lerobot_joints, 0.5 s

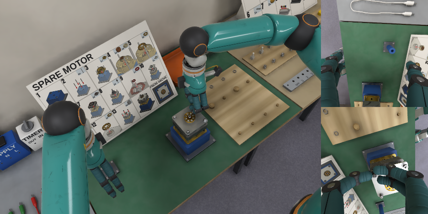R joints 122 54 -69 86 105 -98 -92, 543 -92 127, -5 9 -99, -89 45 9, 4, tips 0 -13 129, 12 6 128, -12 12 131. L joints 132 64 -82 74 -73 100 25, 596 225 172, 0 0 -100, 97 -25 0, 126, tips 0 76 146, 12 -74 147, -12 -74 147. Torso joints 358. Base. Camera 277 262 778, 44 -36 -82, -75 -65 -11
{"right_j1.pos": 121.9, "right_j2.pos": 54.2, "right_j3.pos": -68.8, "right_j4.pos": 86.0, "right_j5.pos": 105.1, "right_j6.pos": -97.8, "right_j7.pos": -91.5, "right_grip.pos": 3, "right_thumb_x.pos": 0.0, "right_thumb_y.pos": -12.6, "right_thumb_z.pos": 129.2, "right_index_x.pos": 11.5, "right_index_y.pos": 5.7, "right_index_z.pos": 127.5, "right_middle_x.pos": -11.5, "right_middle_y.pos": 11.9, "right_middle_z.pos": 130.7, "left_j1.pos": 131.6, "left_j2.pos": 63.9, "left_j3.pos": -82.5, "left_j4.pos": 73.6, "left_j5.pos": -73.0, "left_j6.pos": 100.4, "left_j7.pos": 25.2, "left_grip.pos": 100, "left_thumb_x.pos": 0.0, "left_thumb_y.pos": 75.7, "left_thumb_z.pos": 145.9, "left_index_x.pos": 11.5, "left_index_y.pos": -74.1, "left_index_z.pos": 146.6, "left_middle_x.pos": -11.5, "left_middle_y.pos": -73.9, "left_middle_z.pos": 146.6, "t1.pos": 358.5, "forward.pos": 0.0, "left.pos": 0.0, "turn_left.pos": 0.0}

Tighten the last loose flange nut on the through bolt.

{"right_j1.pos": 121.6, "right_j2.pos": 54.0, "right_j3.pos": -68.3, "right_j4.pos": 85.7, "right_j5.pos": 104.9, "right_j6.pos": -98.2, "right_j7.pos": -96.2, "right_grip.pos": 6, "right_thumb_x.pos": 0.0, "right_thumb_y.pos": -12.6, "right_thumb_z.pos": 129.1, "right_index_x.pos": 11.5, "right_index_y.pos": 11.3, "right_index_z.pos": 130.5, "right_middle_x.pos": -11.5, "right_middle_y.pos": 12.3, "right_middle_z.pos": 130.6, "left_j1.pos": 131.6, "left_j2.pos": 63.9, "left_j3.pos": -82.5, "left_j4.pos": 73.6, "left_j5.pos": -73.0, "left_j6.pos": 100.4, "left_j7.pos": 25.2, "left_grip.pos": 100, "left_thumb_x.pos": 0.0, "left_thumb_y.pos": 75.6, "left_thumb_z.pos": 145.9, "left_index_x.pos": 11.5, "left_index_y.pos": -74.0, "left_index_z.pos": 146.7, "left_middle_x.pos": -11.5, "left_middle_y.pos": -73.8, "left_middle_z.pos": 146.7, "t1.pos": 358.5, "forward.pos": 0.1, "left.pos": 0.0, "turn_left.pos": 0.0}
